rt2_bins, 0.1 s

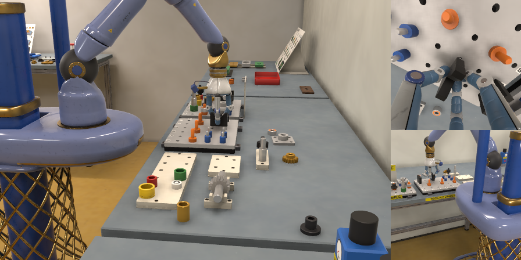R 456 217 44, 1 -7 -100, -4 100 -7, 9, tips 0 -20 146, 3 6 145, -8 6 143. Base. Camera 578 -1182 446, -14 94 -30, 99 14 -1

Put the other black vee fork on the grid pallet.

0 128 128 127 128 128 128 255 128 128 128 128 128 128 128 128 128 128 128 128
